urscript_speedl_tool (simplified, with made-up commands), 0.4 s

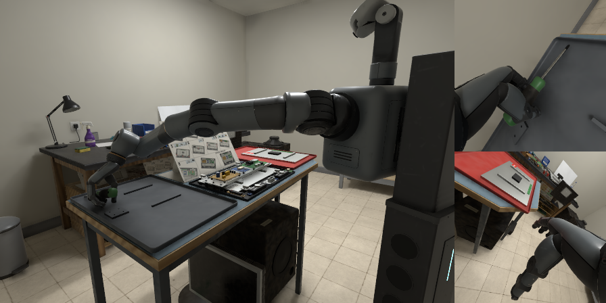R 700 296 1332, 0 100 0, -64 0 77, 96, tips 17 -26 116, 31 121 114, 6 122 115, -20 122 111. L -427 346 788, 16 98 -12, 82 -6 57, 16, tips 18 -19 124, 24 -46 115, 6 -58 125, -13 -57 120. Base. Camera 370, 0 22 98, 100 1 0

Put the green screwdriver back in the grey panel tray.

right: speedl(in_tool([0.000, 0.000, 0.000, 0.00, 0.00, 0.00]), a=5)
right: rq_move(0)
right: set_thumb([0.000, 0.000, 0.000])
right: set_index([0.000, 0.000, 0.000])
right: set_middle([0.000, 0.000, 0.000])
right: set_ring([0.000, 0.000, 0.000])
left: speedl(in_tool([0.000, 0.000, 0.000, 0.00, 0.00, 0.00]), a=5)
left: rq_move(221)
left: set_thumb([-0.001, 0.001, 0.003])
left: set_index([0.001, 0.002, 0.009])
left: set_middle([0.000, 0.000, 0.000])
left: set_ring([0.000, 0.000, 0.000])
set_base([0.000, 0.000, 0.000])
